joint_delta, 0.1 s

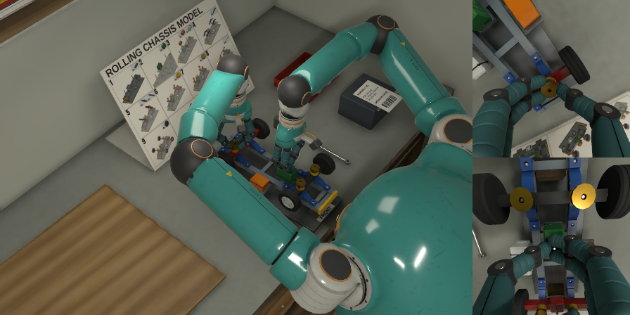R joints 119 54 -73 119 104 -90 -3, 391 -56 107, 0 0 -100, -8 100 0, 0, tips 0 -9 144, 12 4 143, -12 4 144. L joints 131 37 -90 78 -68 84 122, 530 -9 118, 0 0 -100, 56 83 0, 12, tips 0 15 145, 12 -15 146, -12 -14 146. Torso joints 405. Base. Camera -258 808 1315, 46 -49 -74, -73 -68 -1

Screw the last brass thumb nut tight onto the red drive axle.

R494497496501494507500500t500500501i500504502m500504502 L482498529496478519252488t500482492i500515494m500513495 B500500500
